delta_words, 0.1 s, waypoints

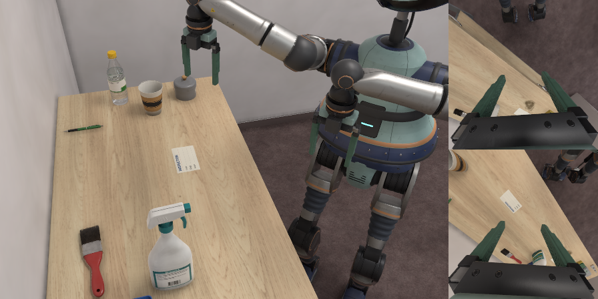R -63 625 1046, 0 100 0, 86 0 -51, 80. L 262 707 805, 0 100 0, 86 0 -51, 80. Camera 969, 0 65 76, 100 0 0

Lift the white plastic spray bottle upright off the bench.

hold
